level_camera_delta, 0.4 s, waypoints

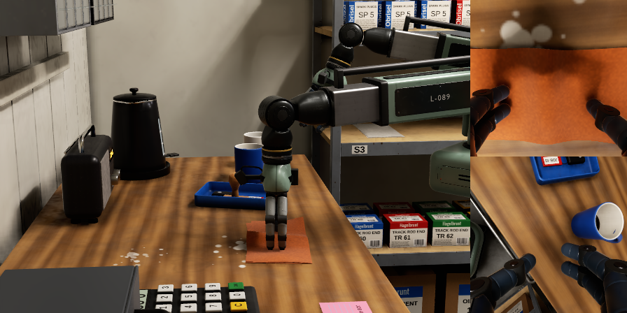R 195 327 1798, -40 91 -9, -84 -33 43, 28, tips 0 -23 146, 12 22 147, -12 22 147. L 77 467 1348, 0 100 -1, 8 1 100, 86, tips 0 51 145, 12 -52 147, -12 -51 146. Camera 1365, 0 22 97, 100 1 0

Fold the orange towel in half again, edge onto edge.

R500500500t500500500i500500500m500501500 L501502504501500500524t500512501i500484499m500490500
